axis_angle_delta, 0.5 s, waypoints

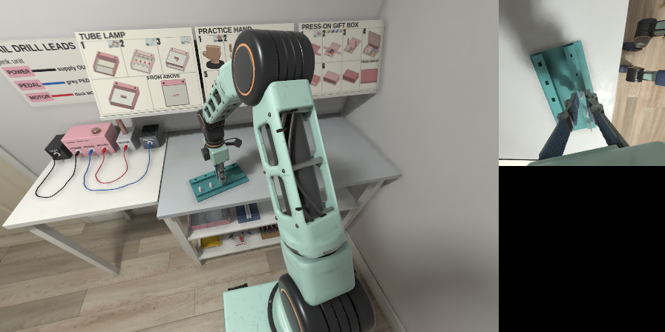R 524 149 65, -1 0 -100, -95 -32 0, 17. Camera -1 121 662, 68 -12 -72, -18 -98 0

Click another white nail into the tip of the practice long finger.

position: 0.0 -0.1 -0.5; rotation: 0.30 -0.82 -0.48 0.1; gripper: 0.0
